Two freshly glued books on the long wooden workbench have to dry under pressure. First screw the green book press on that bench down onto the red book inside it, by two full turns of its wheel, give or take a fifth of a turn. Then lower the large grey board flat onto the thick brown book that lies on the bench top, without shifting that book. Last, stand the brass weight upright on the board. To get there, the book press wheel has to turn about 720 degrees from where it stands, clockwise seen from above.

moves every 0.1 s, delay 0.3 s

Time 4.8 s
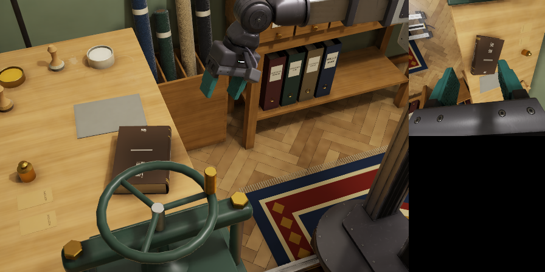C547 R503674445465590475414459470062e544630463

R505491443477526492500
R506491444476526490500
R506490444476525489500
R500490443478522489500
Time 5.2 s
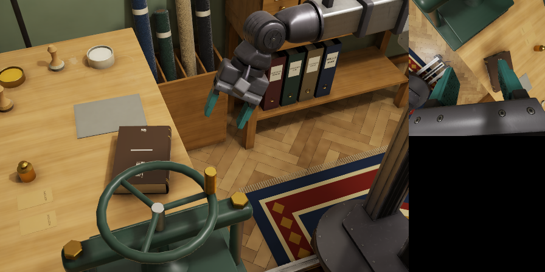C547 R505671423460584464408464517062e547630449

R493492444481518490500
R487494455488511493500
R486497469494505497500
R491498484
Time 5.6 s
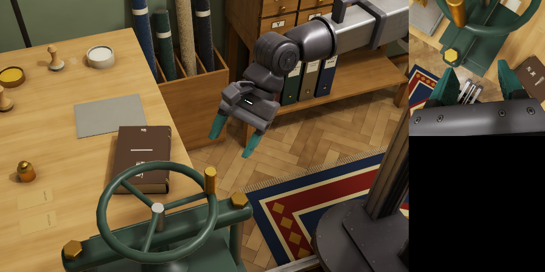C547 R506668401457577453418488555062e549630435

R496499494
hold
hold
R496500496500500499476
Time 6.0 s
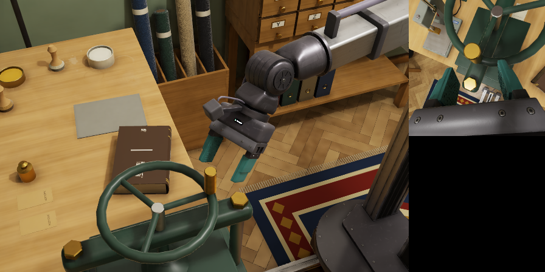C547 R502667387457574449424500564062e544630425

R492501491
R488501487501500499500
R487501485
R488501486
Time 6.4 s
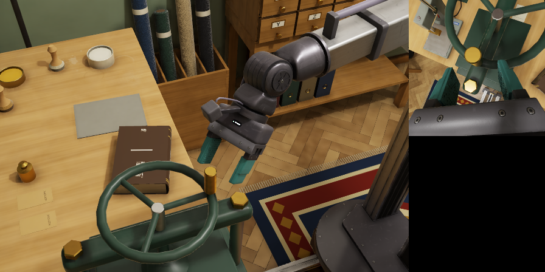C547 R501666386457574449423500564062e544630424

R490501488501500500500
R494500493
R498500497
hold
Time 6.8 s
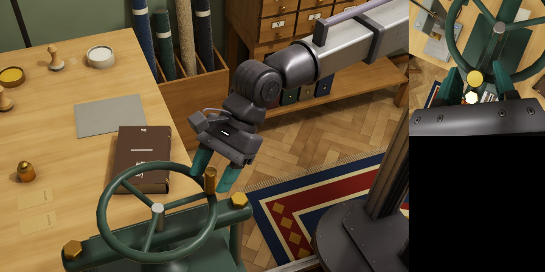C547 R496667380458575450423500564044e538630419

R501500500500500500481
R500500500
hold
hold
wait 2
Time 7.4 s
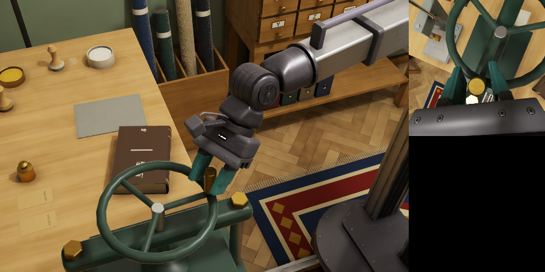C547 R495667379458576450423500564038e537630417

hold
hold
hold
hold
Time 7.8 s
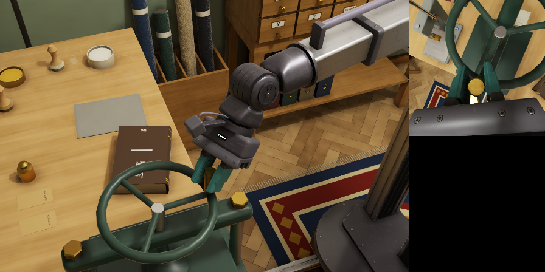C547 R495667379458575450424500564022e537630417

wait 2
R503500491
R504500480
R504500467
R500500459
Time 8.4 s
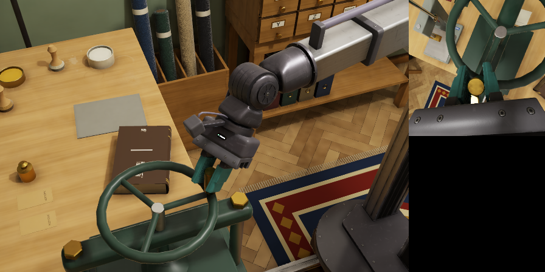C547 R495667379458575450424501564022e536630417

R493500456
R486501457
R478501461501499500500
R471501464
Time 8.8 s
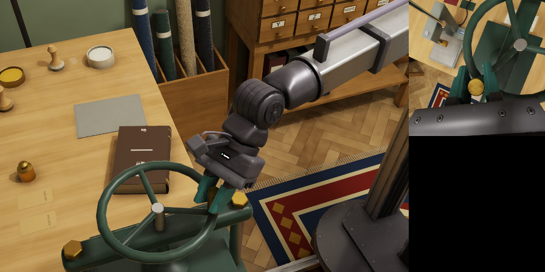C547 R496667366457575450424501565022e537630408

R465501470
R460501477
R457501485
R455501493
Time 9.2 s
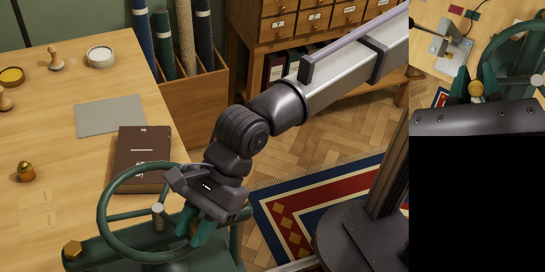C547 R487667351458575449424501565022e528630393

R454501502
R454500510
R456500519
R460500526
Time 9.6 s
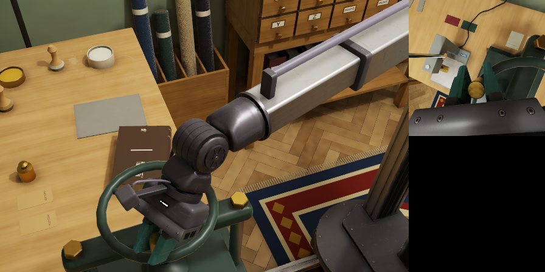C547 R471667345458575449424501564022e513630385

R466500533
R472500538
R480500543
R486500547
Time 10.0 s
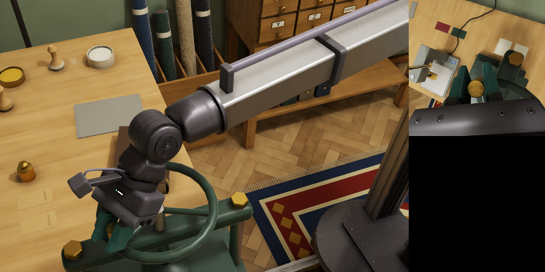C547 R454667352458575449423501564022e497630389

R496500548
R503500547
R512500545
R519500542
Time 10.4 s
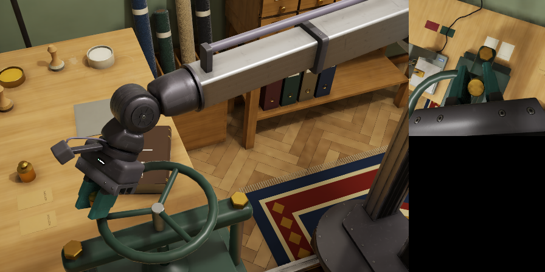C547 R446667368458575449424501565022e489630403

R527500538
R533500533
R539500526
R542500519
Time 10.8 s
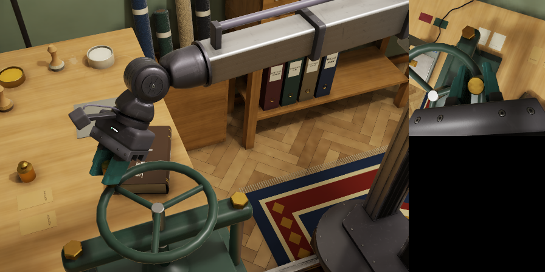C547 R451667385458575449424501565022e493630419

R546500511
R547500502
R547500493
R545501484
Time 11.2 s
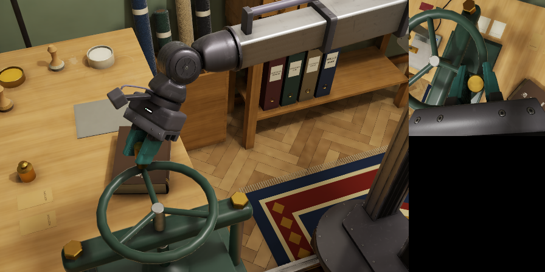C547 R465667396458575449424501565022e507630429

R541501477
R537501471
R531501465
R525501460
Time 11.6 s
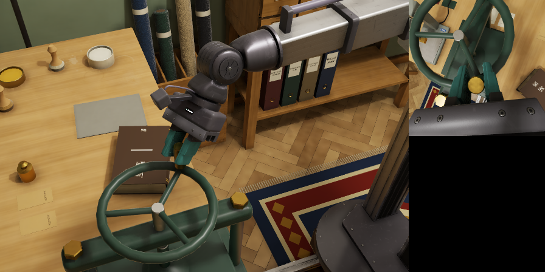C547 R483667393458575449424501565022e524630430

R517501456
R510501454
R501501453
R493501453
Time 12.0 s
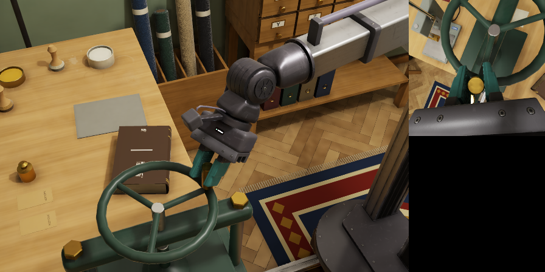C547 R495667380458575449424501565022e536630420

R485501456
R478501459
R471501463
R465501468
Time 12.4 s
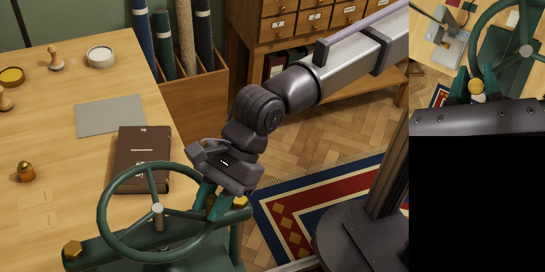C547 R495667363458575449424501565022e536630404

R460501476
R457501483
R454500491
R453500499
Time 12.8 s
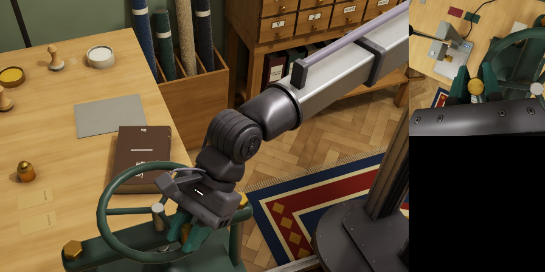C547 R484667349458575449424501565022e525630391

R454500509
R456500517
R460500525
R464500532
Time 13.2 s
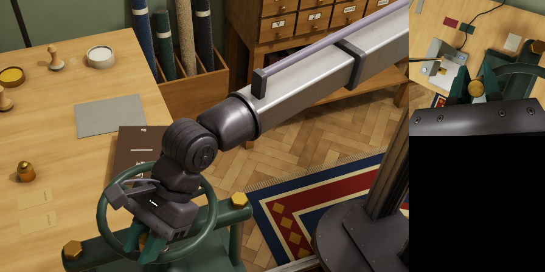C547 R466667346458575449424501565022e509630385

R471500538
R478500542
R486500545
R494500547
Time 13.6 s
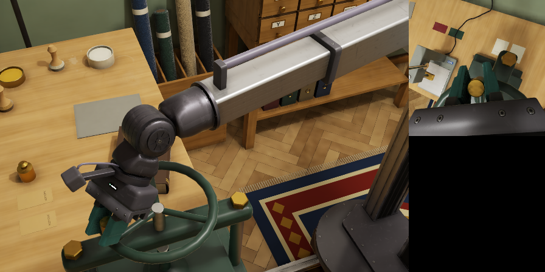C547 R451667355458575449424501565022e495630392

R503500547
R510500547
R519500543
R526500539
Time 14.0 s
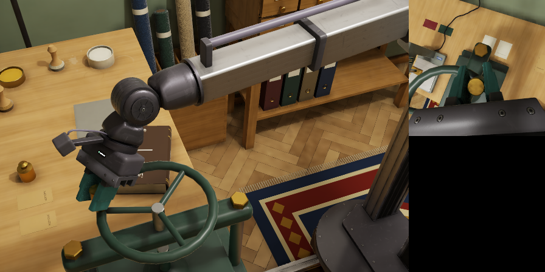C547 R446667372458575449424501565022e489630406

R532500533
R537500528
R542500519
R545500512
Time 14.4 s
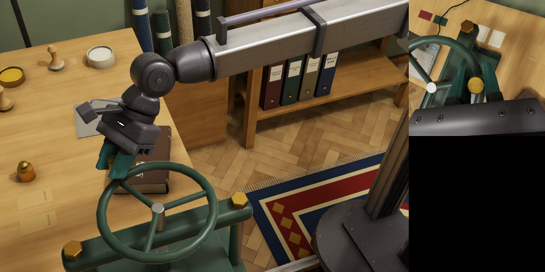C547 R454667389458575449424501564022e496630422

R547500503
R547500494
R546501484
R542501477
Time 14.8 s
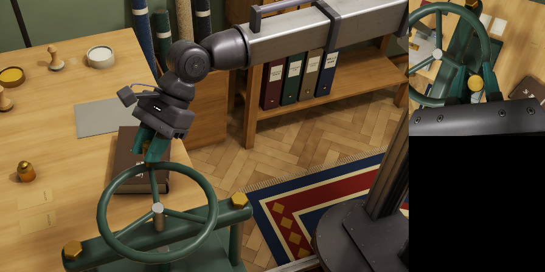C547 R469667397457575449424501565022e511630430

R537501469
R530501466
R522501467
R514501473
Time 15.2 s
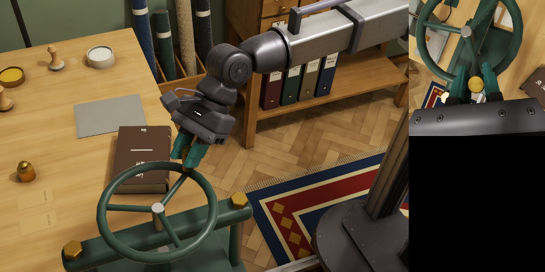C547 R487667391457575449424501565022e528630428

R507501483
hold
hold
hold
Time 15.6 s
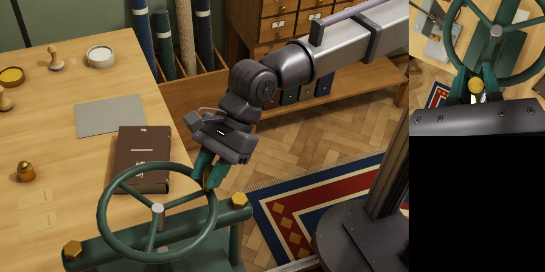C547 R495667380458575449424501565022e536630419

R500500500500500500500
hold
hold
hold
R500500500500500500516
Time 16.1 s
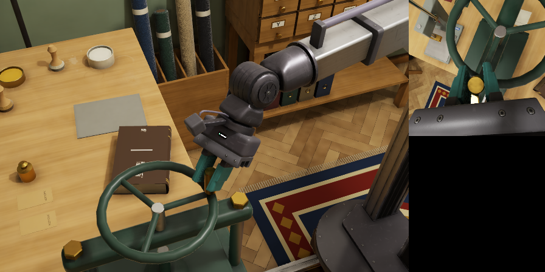C547 R495667379458575449424501564022e537630418

hold
hold
hold
hold
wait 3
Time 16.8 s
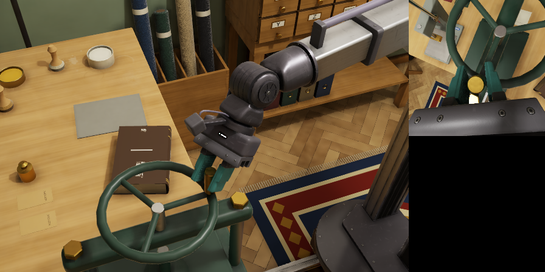C547 R495667380458575449424501565031e537630418

R502500502500500501540
R507498509499500502540
R513494521497500504540
R518491537494500505538
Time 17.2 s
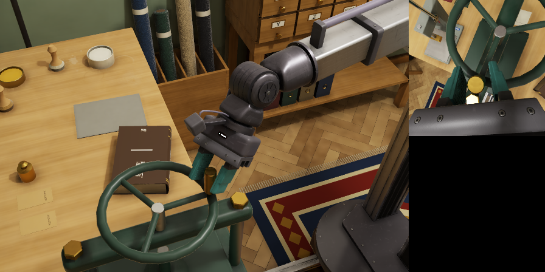C547 R495667380458575449424501565042e537630418

R514490551494500505500
R500494560497501503500
R484500562501501501500
R473504562503501499500
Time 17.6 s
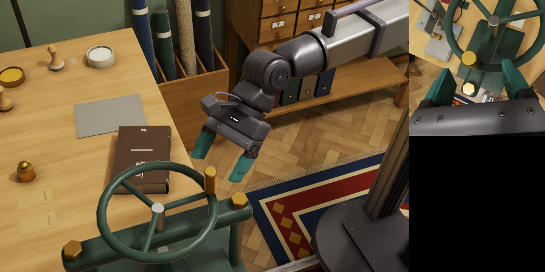C547 R501664390454570445424500565077e543630426

R468506561504501497500
R466506560504501497500
R465505559503500497500
R465505560503499497500
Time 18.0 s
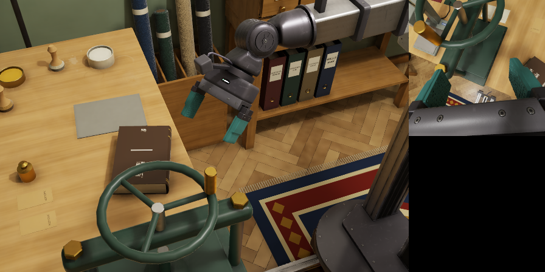C547 R495664414453569446424499565093e543630447

R465504560503499497500
R466504559502498498500
R466503559501497498500
R465502559501496498500
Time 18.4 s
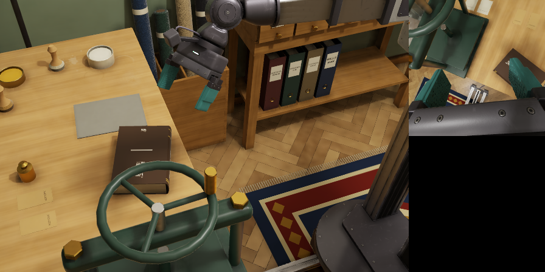C547 R481666438456573448424499565093e529630465

R465501558501496498500
R465500558500495499500
R465500557499494500500
R464499558499493501500
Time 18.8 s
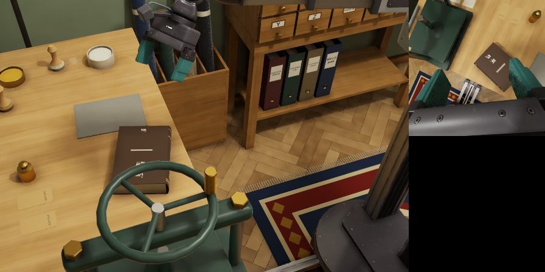C547 R468667461460575447421501561093e514630485

R465498557498493501500
R465497557498492501500
R465496556498491502500
R466496553498491502500
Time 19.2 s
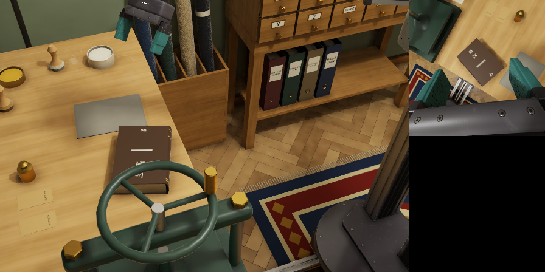C547 R454667484465574443416501554093e498630506

R469496548497492502500
R476496536498494502500
R485497524499496502500
R493498511
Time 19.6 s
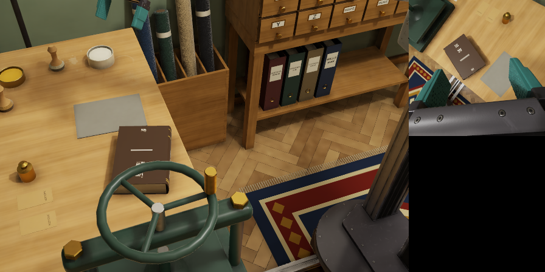C547 R441665506471571436410501543093e481630529

hold
R500500500500500500500
hold
hold
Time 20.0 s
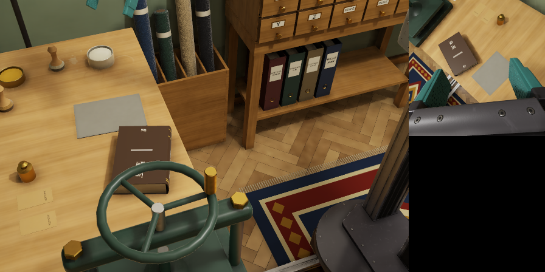C547 R435664515472570434408500538093e473630540

B508500500
B521500500
B535500500
B539499500
B531499500
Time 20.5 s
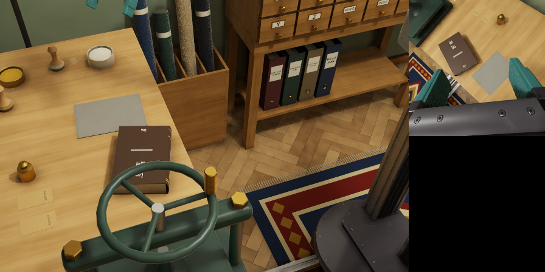C547 R435664515472570434408500538093e472630540

hold
hold
hold
hold
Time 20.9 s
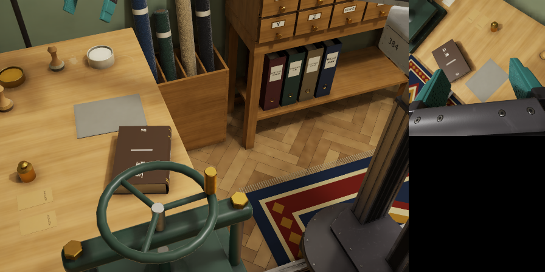C547 R420665509473570434408500538093e459630535

hold
hold
hold
hold
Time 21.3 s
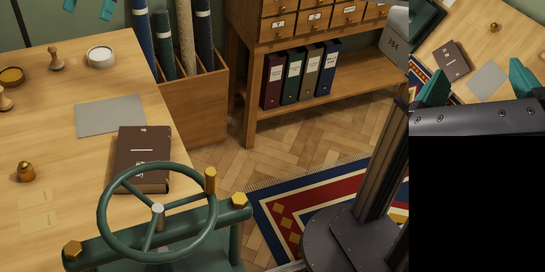C547 R421664510472570434408500538093e459630535

hold
hold
hold
hold
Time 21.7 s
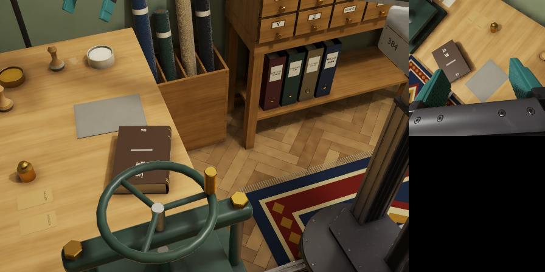C547 R421664510472570434408500538093e459630535

R500502500
R500506500e500506500
R500510500e500510500
R500514500e500514500
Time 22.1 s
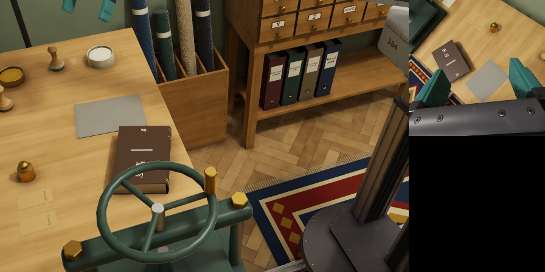C547 R421664510472570434408500538093e458630535

R500518500e500518500
R500523500e500521499
R500526500e499524499
R500529500e499525498
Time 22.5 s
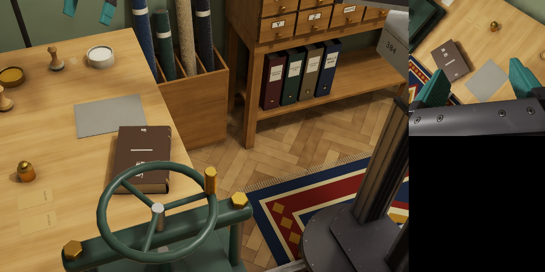C547 R421667510472570434408500538093e458633535

R500531500e499524498
R500530500e499524498
R500529500e499524499
R500528500e500524500
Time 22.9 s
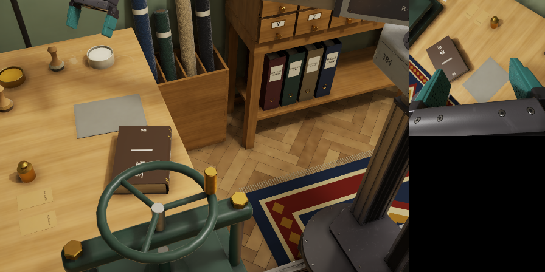C547 R421677510473570434408500538093e458643535

R500529500e499524499
R500529500e499524499
R500529500e500524500
R500529500e500524500
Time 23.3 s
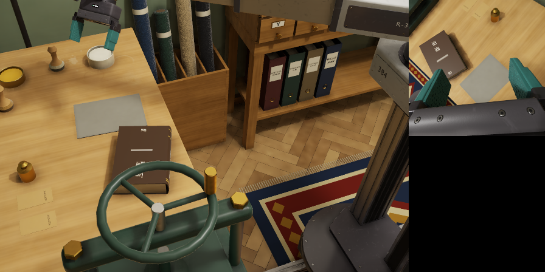C547 R421687510473571435408500538093e458653534

R500529500e500524500
R500529500e500524500
R500529500e500524500
R500529501e500524500
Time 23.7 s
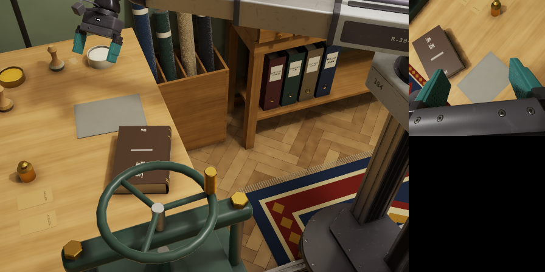C547 R421697510473571435408500538093e458663534

R500527501e500524500
R500528500e500524500
R500528500e500524499
R500530500e499524499
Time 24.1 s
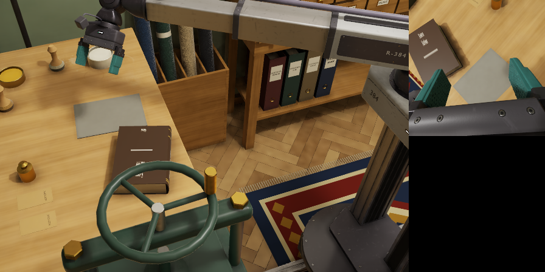C547 R421707510473571435408500538093e458673534

R500529500e500524499
R500528500e500524499
R500529500e500524500
R500529500e500524500
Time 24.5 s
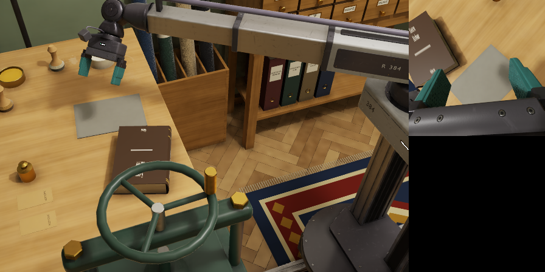C547 R421717510473571435408500538093e458683535

R500529500e500524499
R500529500e500524499
R500529500e500524500
R500528500e500524500
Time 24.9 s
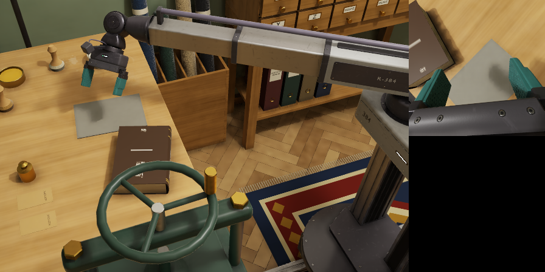C547 R421727510473571435408500538093e458693535

R500528500e500524500
R500526500e500524501
R500523500e500524502
R500519500e501521502
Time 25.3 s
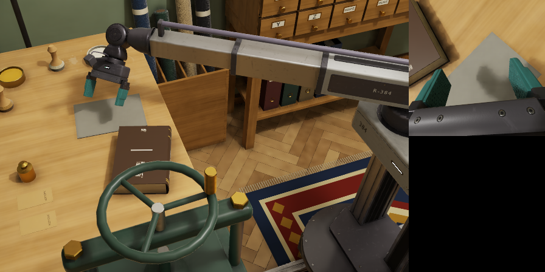C547 R421737510473571435408500538093e458703534

R500513500e500514501
R500507500e500507500
R500503500
hold
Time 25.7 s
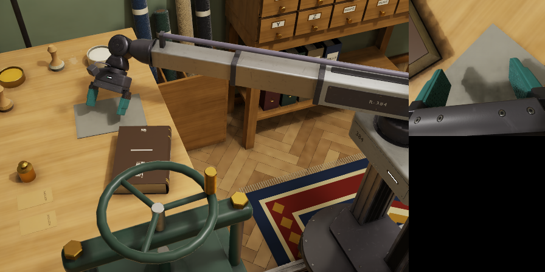C547 R421746510472570434408500538093e458712535

hold
R501502496502500499500
R502504492503500499500
hold
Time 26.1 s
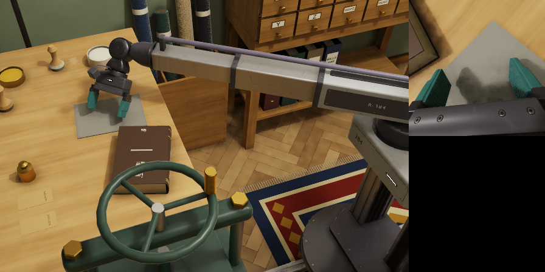C547 R421748510472570434408500538093e458714535

hold
hold
hold
hold
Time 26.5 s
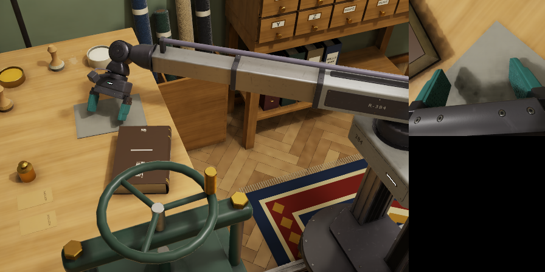C547 R421749508473572436408500538093e459714532

hold
R500501500
R500503500502500499500
R500505500504500498500
R500504500504500498500
R500503500503500499500
R500503500502500499500
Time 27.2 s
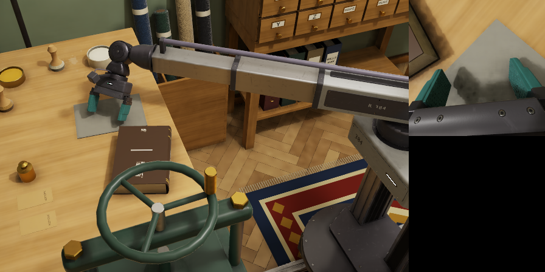C547 R421750508474573437408500538093e459715532

R500502500502500499500
R501502500502500499500
R501502500
R500502500502500499500
